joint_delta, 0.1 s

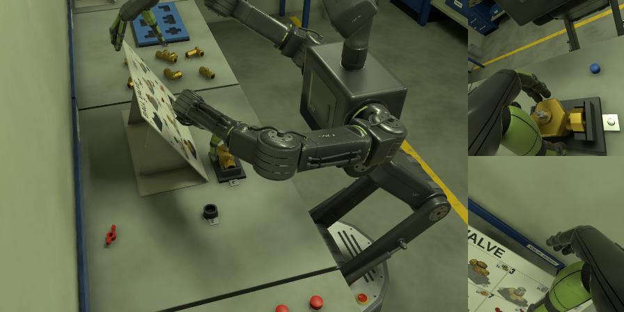R joints 120 30 -74 69 -100 99 -143, 560 -186 333, 0 0 -100, 100 0 0, 96, tips 15 -12 123, 21 106 124, 4 106 125, -13 107 122, -28 104 102. L joints 105 16 -101 84 142 -85 -91, 378 -3 63, 0 1 -100, 90 44 1, 67, tips 15 -6 124, 24 -87 126, 6 -88 125, -9 -40 64, -22 -40 58. Torso joints 305. Base. Camera 630 980 928, -20 -73 -66, -96 28 -1

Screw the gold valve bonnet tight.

R499502500503500499501500t500500500 L534592470623477704744499t500500500i500500500m500501500r499500502l501501502 T501 B500500500
